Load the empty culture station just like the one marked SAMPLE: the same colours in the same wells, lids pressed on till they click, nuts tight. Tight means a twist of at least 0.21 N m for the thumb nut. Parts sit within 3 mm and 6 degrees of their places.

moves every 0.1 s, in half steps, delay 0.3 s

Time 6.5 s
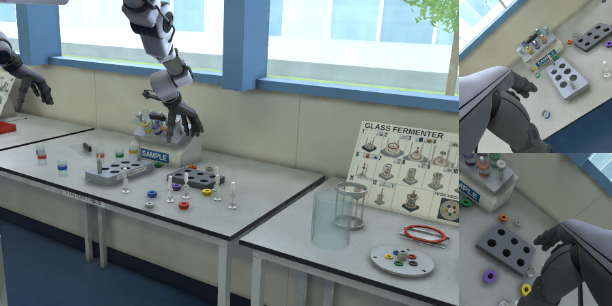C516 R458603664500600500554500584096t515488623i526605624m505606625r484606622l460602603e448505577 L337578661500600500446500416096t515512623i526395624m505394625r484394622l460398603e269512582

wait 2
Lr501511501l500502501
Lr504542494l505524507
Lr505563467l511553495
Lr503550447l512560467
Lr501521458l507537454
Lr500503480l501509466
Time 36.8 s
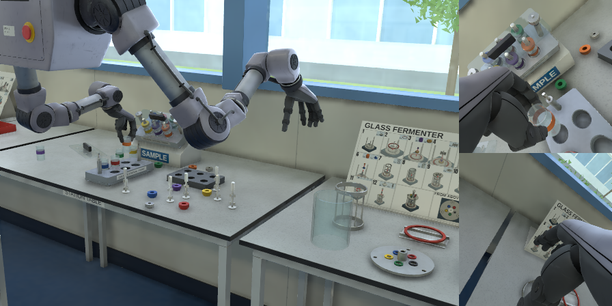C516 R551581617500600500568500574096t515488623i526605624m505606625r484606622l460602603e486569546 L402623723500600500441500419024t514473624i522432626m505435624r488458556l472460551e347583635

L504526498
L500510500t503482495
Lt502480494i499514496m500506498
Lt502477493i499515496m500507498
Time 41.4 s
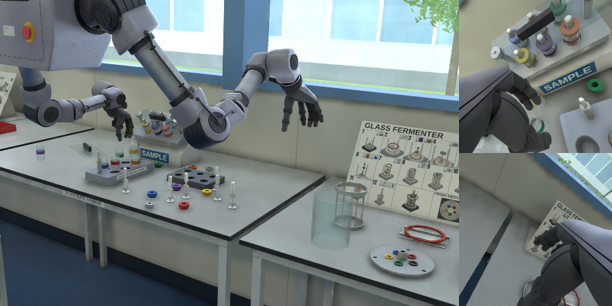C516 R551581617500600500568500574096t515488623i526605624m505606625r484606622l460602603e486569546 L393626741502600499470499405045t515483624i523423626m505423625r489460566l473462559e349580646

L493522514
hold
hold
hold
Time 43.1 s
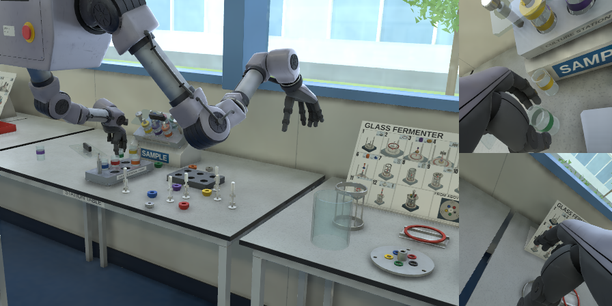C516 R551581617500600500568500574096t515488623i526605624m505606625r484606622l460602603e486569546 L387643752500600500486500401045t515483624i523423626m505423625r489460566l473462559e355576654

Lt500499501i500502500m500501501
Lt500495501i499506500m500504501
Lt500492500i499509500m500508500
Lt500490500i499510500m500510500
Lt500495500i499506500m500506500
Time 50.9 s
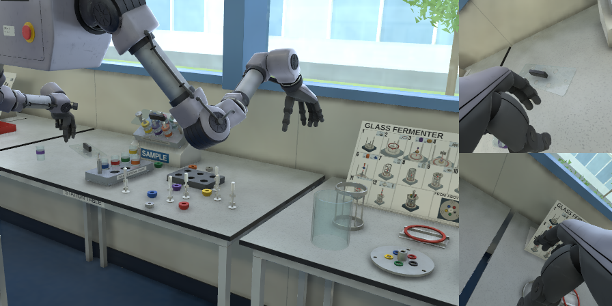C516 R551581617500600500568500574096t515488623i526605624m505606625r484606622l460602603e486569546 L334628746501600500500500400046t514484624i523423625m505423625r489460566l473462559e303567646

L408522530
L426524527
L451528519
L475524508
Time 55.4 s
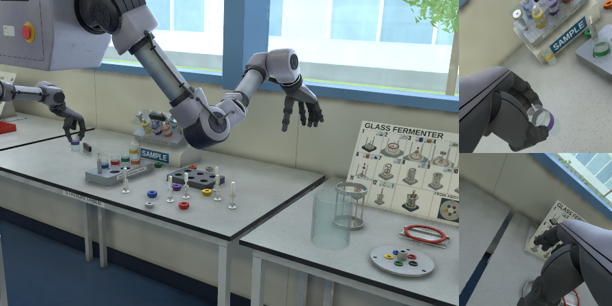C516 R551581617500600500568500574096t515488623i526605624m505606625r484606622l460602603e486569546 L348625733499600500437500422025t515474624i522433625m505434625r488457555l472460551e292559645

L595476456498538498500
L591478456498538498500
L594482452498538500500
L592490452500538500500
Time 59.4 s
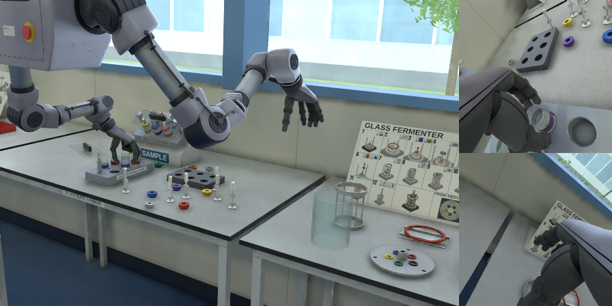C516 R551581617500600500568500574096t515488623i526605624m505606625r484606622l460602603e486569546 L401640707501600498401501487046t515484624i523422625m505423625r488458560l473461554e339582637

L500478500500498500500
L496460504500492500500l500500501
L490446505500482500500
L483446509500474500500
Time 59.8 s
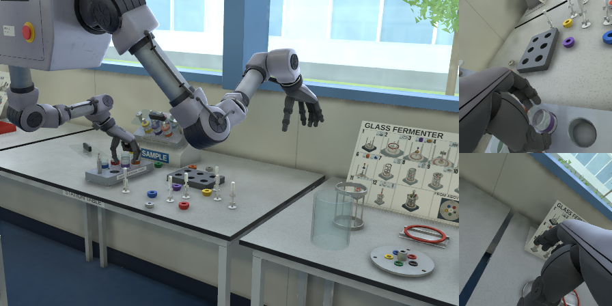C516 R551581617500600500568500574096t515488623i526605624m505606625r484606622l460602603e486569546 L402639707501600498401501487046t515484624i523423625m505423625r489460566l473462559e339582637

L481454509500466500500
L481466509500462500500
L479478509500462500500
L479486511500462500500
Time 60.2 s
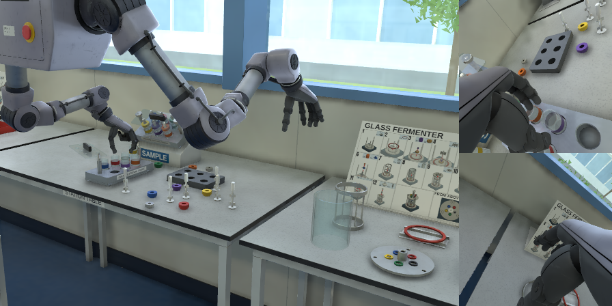C516 R551581617500600500568500574096t515488623i526605624m505606625r484606622l460602603e486569546 L399628708502600498404501472045t515483624i523423625m505423625r489460566l473462559e335582635

L479488511500462500500
L481490509500462500500
L483494509502462500500
L481498509502462502500
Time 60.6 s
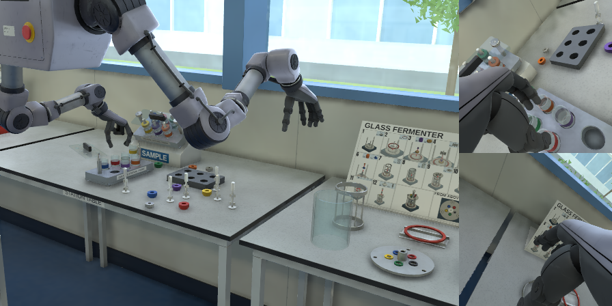C516 R551581617500600500568500574096t515488623i526605624m505606625r484606622l460602603e486569546 L395623710502600499416501446045t515483624i523423625m505423625r489460566l473462559e331583631

L481500509500462502500
L481500509500464500500
L481502509500462500500
L479502509500462502500
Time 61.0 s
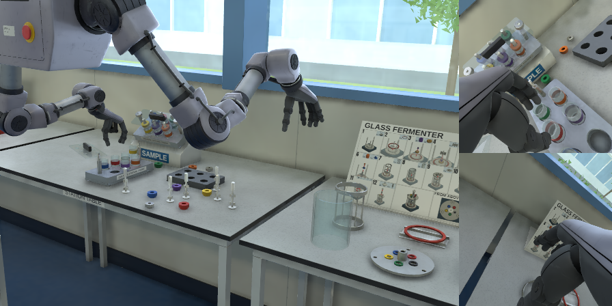C516 R551581617500600500568500574096t515488623i526605624m505606625r484606622l460602603e486569546 L391622712502600500434501425045t515483624i523423625m505423625r489460566l473462559e331583626

L481502509500462502500
L481504511502462500500
L481504511502462500500
L481504509500464500500
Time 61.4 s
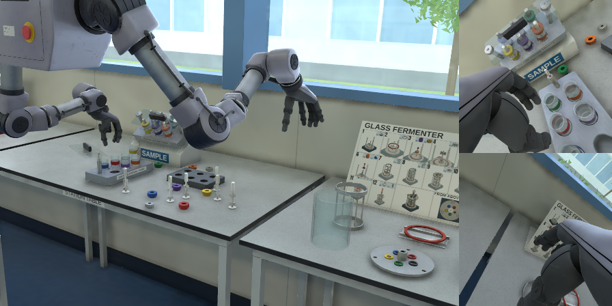C516 R551581617500600500568500574096t515488623i526605624m505606625r484606622l460602603e486569546 L387622714502600500457501410045t515483624i523423625m505423625r489460566l473462559e333584623

L481502509500464502500
L481502509500462502500
L481504509500460500500
L479506509500460500500
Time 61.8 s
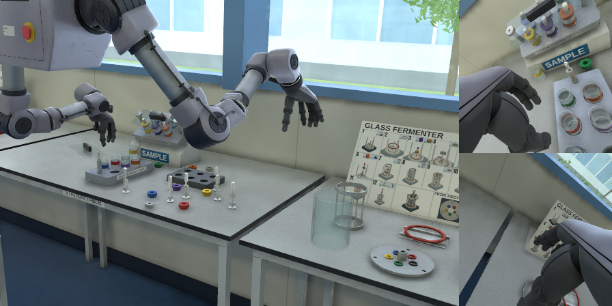C516 R551581617500600500568500574096t515488623i526605624m505606625r484606622l460602603e486569546 L383623716503600501483501401045t515483624i523423625m505423625r489460566l473462559e336585621

L479506509500462502500
L479506509500464502500
L483508507500468500500
L485508507500472500500
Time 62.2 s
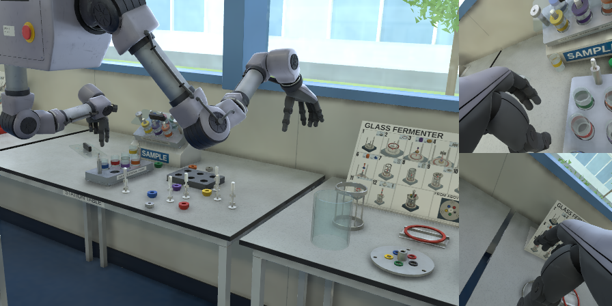C516 R551581617500600500568500574096t515488623i526605624m505606625r484606622l460602603e486569546 L378624718502600501512501401045t515483624i523423625m505423625r489460566l473462559e340585622

L490508505500480502500
L494506504500488502500
hold
hold
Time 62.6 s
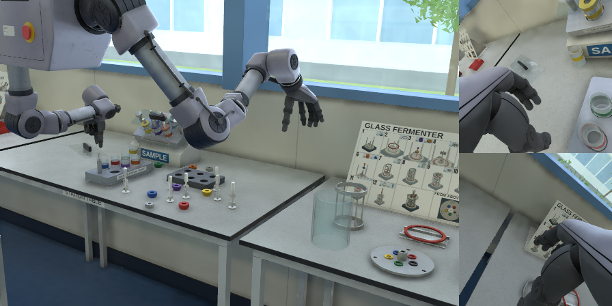C516 R551581617500600500568500574096t515488623i526605624m505606625r484606622l460602603e486569546 L375626719502600502535501406045t515483624i523423625m505423625r489460566l473462559e342585624

hold
B504499500
B515496500
B531492500
L508498507 B544489501
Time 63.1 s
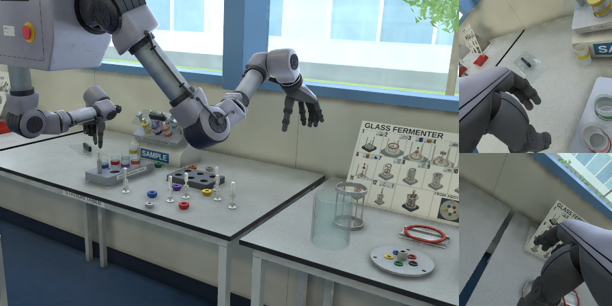C516 R551581617500600500568500574096t515488623i526605624m505606625r484606622l460602603e486569546 L374626720501600502538501407045t515483624i523423625m505423625r489460566l473462559e343585624

B551487501
B550488501
B542490500
B529493500
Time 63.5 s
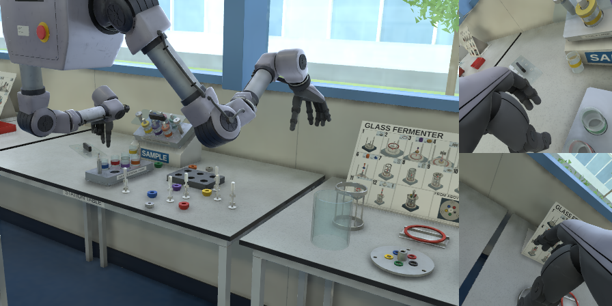C516 R560581624500600500568500574096t515488623i526605624m505606625r484606622l460602603e495569553 L383626727501600502538501407045t515483624i523423625m505423625r489460566l473462559e353585631

B513497500
hold
hold
hold
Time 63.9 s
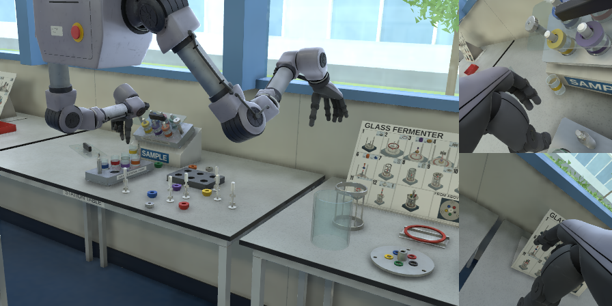C516 R575581637500600500568500574096t515488623i526605624m505606625r484606622l460602603e510569565 L398626739501600502538501407045t515483624i523423625m505423625r489460566l473462559e367585643

hold
hold
hold
L499498514502494496500
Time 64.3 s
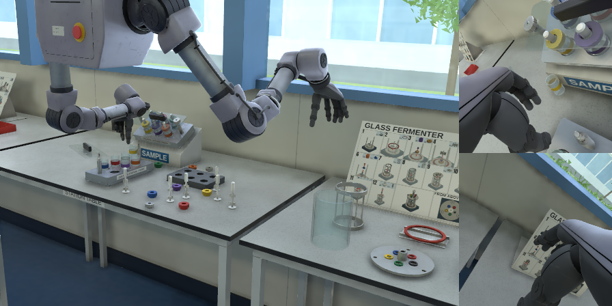C516 R575581637500600500568500574096t515488623i526605624m505606625r484606622l460602603e510569565 L398626739501600501538501407045t515483624i523423625m505423625r489460566l473462559e367585643

L496496528503486492500
L495498546505478488500
L494504556509474485500
L492512562511470483500
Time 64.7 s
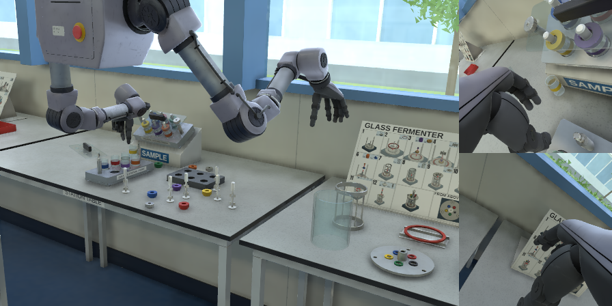C516 R575581637500600500568500574096t515488623i526605624m505606625r484606622l460602603e510569565 L398626740502600502539501408045t515483624i523423625m505423625r489460566l473462559e367585644

L490518561511468483500
L492518562511468483500
L492518556511472485500
L493518542511478489500
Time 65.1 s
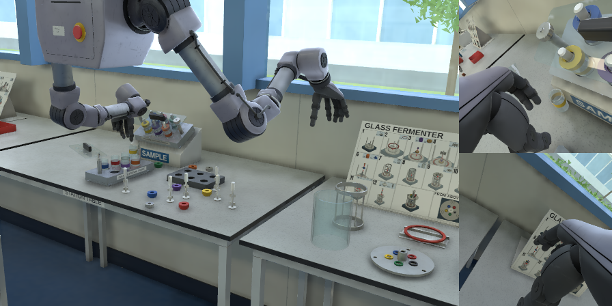C516 R575581637500600500568500574096t515488623i526605624m505606625r484606622l460602603e510569565 L397627751511599509555501417045t515483624i523423625m505423625r489460566l473462559e367583653

L496516528508484495500
L497510514
hold
L500500500500500500500
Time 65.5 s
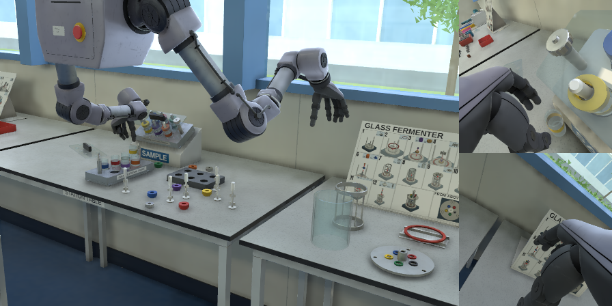C516 R575581637500600500568500574096t515488623i526605624m505606625r484606622l460602603e510569565 L395631763520596519571500430045t515483624i523423625m505423625r489460566l473462559e370581661

hold
hold
L500500500
L500506502
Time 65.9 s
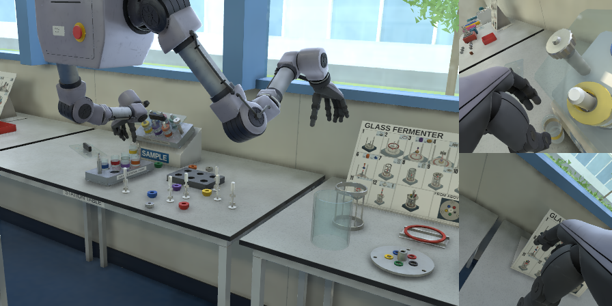C516 R575581637500600500568500574096t515488623i526605624m505606625r484606622l460602603e510569565 L395632765520596521574500432045t515483624i523423625m505423625r489460566l473462559e371580663

L502514504
L506524504
L510534507
L510536507
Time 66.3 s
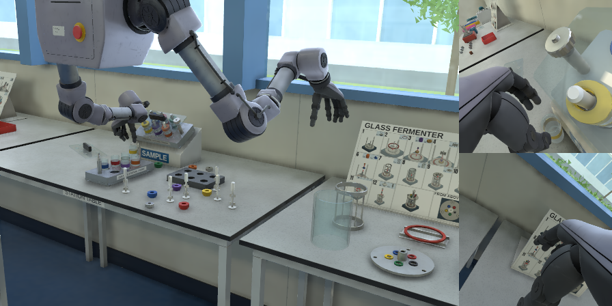C516 R575581637500600500568500574096t515488623i526605624m505606625r484606622l460602603e510569565 L395633765520596521574500432045t515483624i523423625m505423625r489460566l473462559e371580663

L508534507
L506526504
L504518504
L502510502
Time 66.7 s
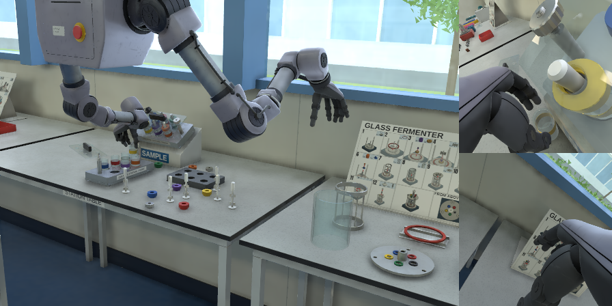C516 R575581637500600500568500574096t515488623i526605624m505606625r484606622l460602603e510569565 L397640767520596521574500432045t515483624i523423625m505423625r489460566l473462559e374580665

hold
hold
hold
hold
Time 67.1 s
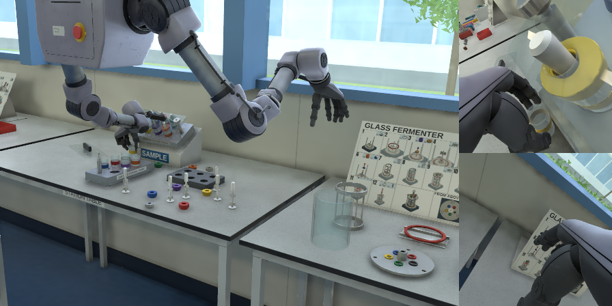C516 R575581637500600500568500574096t515488623i526605624m505606625r484606622l460602603e510569565 L398644767520596521574500432045t515483624i523423625m505423625r489460566l473462559e376579666

hold
L500500502
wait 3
Lt500499500i500502500m500502500
Lt500495500i500505500m500505500
Lt500492500i499508500m500508500
Lt500490500i499510500m500510500
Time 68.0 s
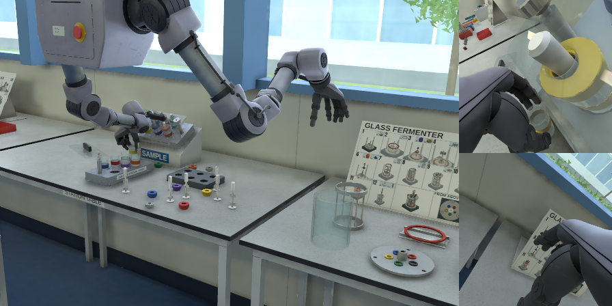C516 R575581637500600500568500574096t515488623i526605624m505606625r484606622l460602603e510569565 L398643767520596521574500432045t515483624i523423625m505423625r489460566l473462559e376579666

Lt501497500i500502500m500502500
Lt502483496i499509498m500508497r500500498l500500499
Lt504466487i499517494m500515493r500500497l500500497
Lt505457479i498523491m500521490
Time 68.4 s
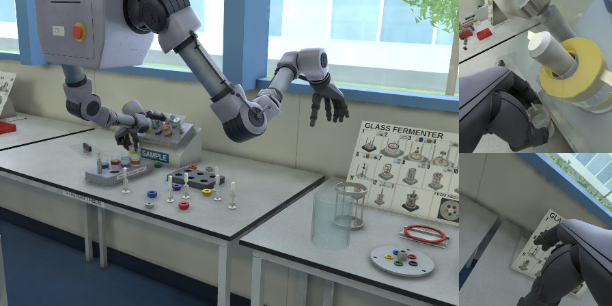C516 R575581637500600500568500574096t515488623i526605624m505606625r484606622l460602603e510569565 L397643767520596521574500432029t515476624i522431626m505432626r489460566l473462559e376579666

L500498500t505459481r500500497l500500498
L500496500t505461482i498523492m500521491r500500497l500500498
L500494500t504468487i498519494m500517493l500500498
L498486498t504472489i499517495m500515494r500500497l500500498
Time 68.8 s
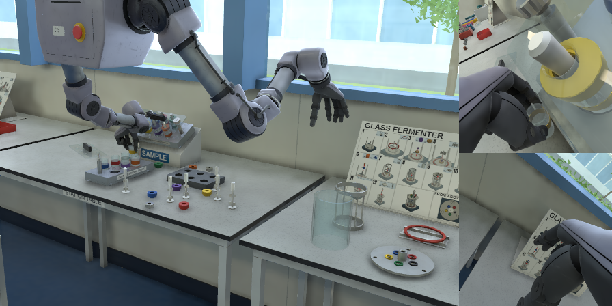C516 R575581637500600500568500574096t515488623i526605624m505606625r484606622l460602603e510569565 L397643767520596521574500432025t514472623i522432625m505433624r489460563l473462557e376579666

L494476496t504474491i499515496m500514496l500499498
L490470493t504475492m500513496r500499497l500499498
L490466493t503476492i499514496m500512496l500499498
L492462493t503478493m500511496r500499498l500499498
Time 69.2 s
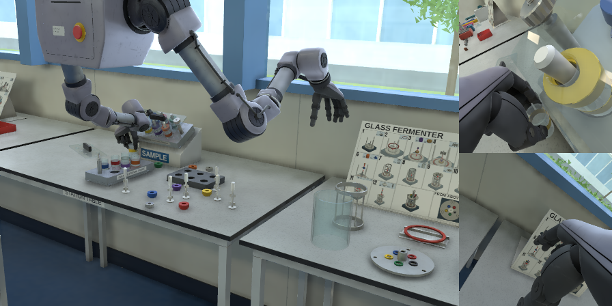C516 R575581637500600500568500574096t515488623i526605624m505606625r484606622l460602603e510569565 L397641767520596521574500432026t514473624i522432625m505433625r489460559l473462554e376579666

L495466492t503479493i499512497m500510496r500499499
L496478496r500499499l500499499
L498492498t502478493i499513497m500511496r500499499
Lt502475492i499514496m500512495
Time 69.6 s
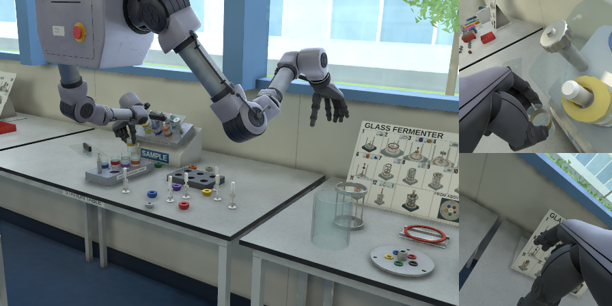C516 R575581637500600500568500574096t515488623i526605624m505606625r484606622l460602603e510569565 L395634766520596522574500432026t515474624i522432625m505433625r488458557l472461552e372580663

L500500500t502474491i499515495
L500498500
L501482492500504500500i499514496
L500466478500508500500
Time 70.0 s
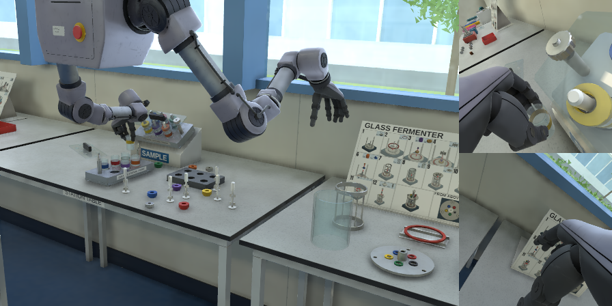C516 R575581637500600500568500574096t515488623i526605624m505606625r484606622l460602603e510569565 L395632765520596521574500432026t515474624i522432625m505433625r488457556l472460551e371580663

L497460452500516500500t503473491i499515496m500513495
L497464428500526500500t504472490i499516495
L496472410500532500500t504468488i499518495m500515494
L497480404500534500500t505465486i498519494m500517493
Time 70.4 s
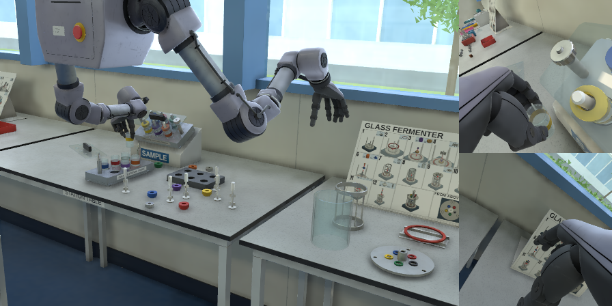C516 R575581637500600500568500574096t515488623i526605624m505606625r484606622l460602603e510569565 L395627762520596521571500429026t514474624i522432625m505433625r488457556l472460551e369581661

L497486402500536500500t505464485
L497490400500538500500t505465486m500516493
L497492398500538500500t504467487i499518494
L497492396500536500500t504469488i499517494m500515494
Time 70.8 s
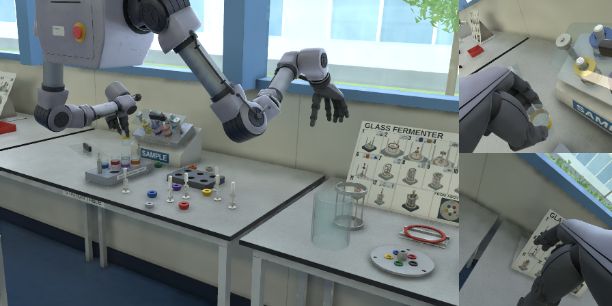C516 R575581637500600500568500574096t515488623i526605624m505606625r484606622l460602603e510569565 L395621743524596516553501415025t514473624i522433625m505434625r488457556l472460551e357584645

L499496400500536500500t504470489i499516495m500514495
L501500400500536500500t504471489m500513495
L501510402500536500500t504472490i499515495
L499522404500536500500
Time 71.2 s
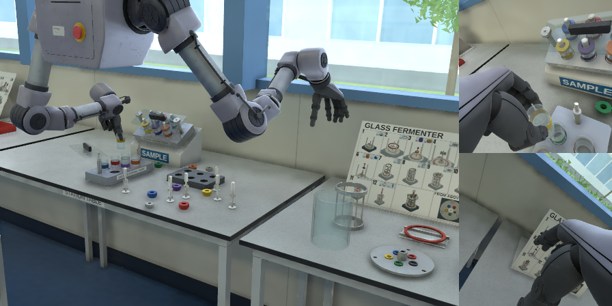C516 R575581637500600500568500574096t515488623i526605624m505606625r484606622l460602603e510569565 L394619721527596510529502404026t514474624i522433625m505434625r488457556l472460551e346582625

L495540421500530500500
L496554444498520498500
L498552470498512498500t503476492i499513496m500511496
L501540486t503481494i499511497m500508497
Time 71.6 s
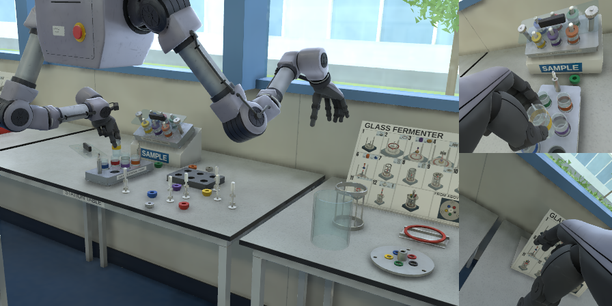C516 R575581637500600500568500574096t515488623i526605624m505606625r484606622l460602603e510569565 L394622701527596503503503400026t514474624i522433625m505433625r488457556l472460551e341576605

L500522496500502500500
Lt503480494m500509497
Lt503477493i499513497m500510496
Lt503474491i499514496m500512495
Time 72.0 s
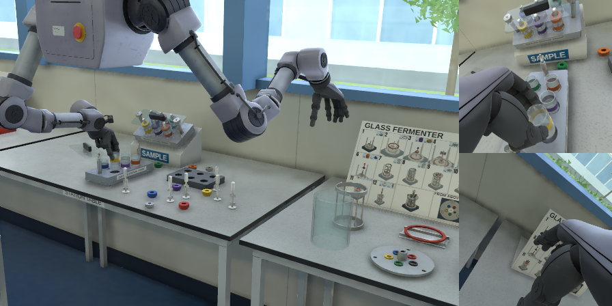C516 R575581637500600500568500574096t515488623i526605624m505606625r484606622l460602603e510569565 L394632695528596501496502400026t515474624i522432625m505433625r488457556l472460551e340573599

Lt503473491i499515496
L500504500500500502500
L498508502
L498514502500500502500
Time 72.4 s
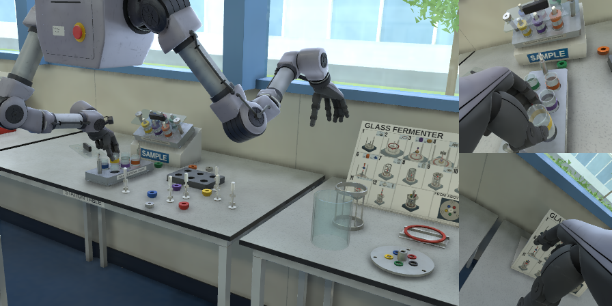C516 R575581637500600500568500574096t515488623i526605624m505606625r484606622l460602603e510569565 L394632695528596501496502400026t515474624i522432625m505434625r488457556l472460551e340573599

L500520502
L502526500t502474492i499514496m500511496
L500528500
L498524500
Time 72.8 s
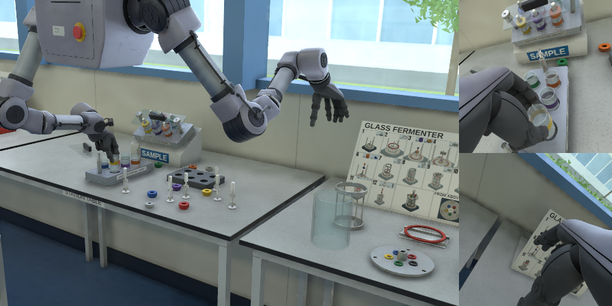C516 R575581637500600500568500574096t515488623i526605624m505606625r484606622l460602603e510569565 L393634695527596501496502400026t515474624i522432626m505434625r488457556l472460551e340573600

L500516500t503476492m500511496
hold
L500502500t503478493i499513496m500510496
hold
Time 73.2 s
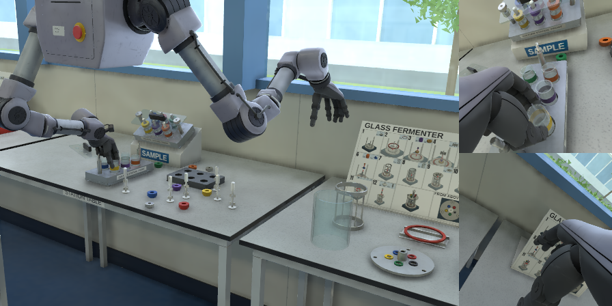C516 R575581637500600500568500574096t515488623i526605624m505606625r484606622l460602603e510569565 L393640695527596501496502400026t514474624i522432626m505433625r488457556l472460551e341574601

Lt503477493
Lt502482495i499510497m500508497
Lt500494499i500503499m500503499
Lt500501500i500499500m500499500
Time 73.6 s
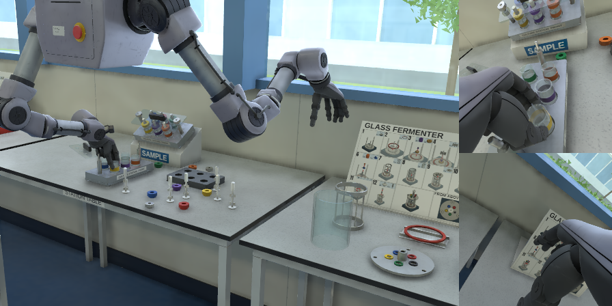C516 R575581637500600500568500574096t515488623i526605624m505606625r484606622l460602603e510569565 L393640695527596501496502400026t515474624i522432625m505433625r488457556l472460551e341574601

hold
Lm500499500
Lt500501500i500499500m500499500
Lt500503500i500497500m500497500
Lt500507500i501493500m500493500r500501503l500501502
Lt500507500i501493500m500493500r500501505l501502505
Li500496500m500495500r500501506l501502506
Lr500501506l500501505
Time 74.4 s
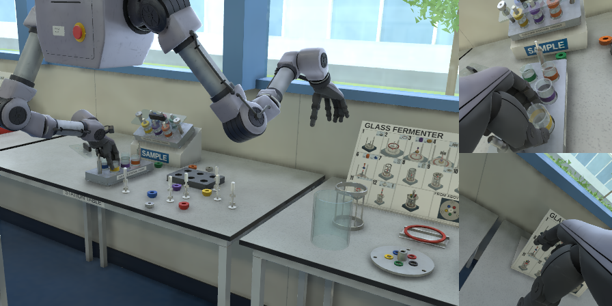C516 R575581637500600500568500574096t515488623i526605624m505606625r484606622l460602603e510569565 L393640695527596501496502400034t515477624i523428626m505430625r488457556l472460551e341574601

Lr500501505l500500503
L500498500l500500502
L500486502r500501502
L498470506500498500500
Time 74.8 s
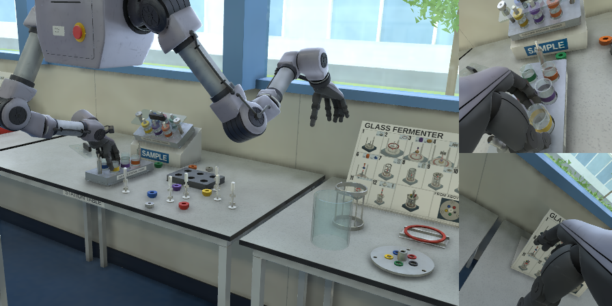C516 R575581637500600500568500574096t515488623i526605624m505606625r484606622l460602603e510569565 L393640695527596501496502400045t514483624i523423626m505423625r489459563l473462558e341574601

L493450516502494500500
L486438531500488500500
L478442555500480500500
L473450576500472500500
